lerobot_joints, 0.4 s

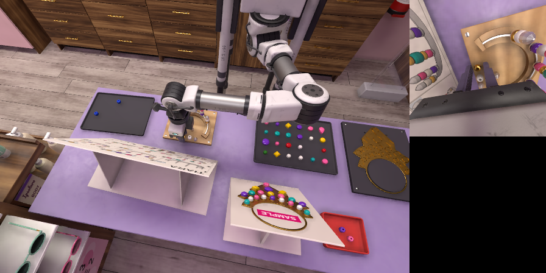R joints -25 100 88 116 80 87 -1, 605 -241 26, 0 0 -100, -100 0 0, 26. Torso joints 596. Base. Camera 975 -77 714, -48 -10 -87, -19 98 -1
{"j1.pos": -25.3, "j2.pos": 100.0, "j3.pos": 88.0, "j4.pos": 116.2, "j5.pos": 80.2, "j6.pos": 87.4, "j7.pos": -1.0, "grip.pos": 24, "t1.pos": 596.0, "forward.pos": 0.0, "left.pos": 0.0, "turn_left.pos": 0.0}

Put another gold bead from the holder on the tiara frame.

{"j1.pos": -25.3, "j2.pos": 100.4, "j3.pos": 87.3, "j4.pos": 116.0, "j5.pos": 79.5, "j6.pos": 87.9, "j7.pos": -1.0, "grip.pos": 8, "t1.pos": 596.0, "forward.pos": 0.0, "left.pos": 0.0, "turn_left.pos": 0.0}
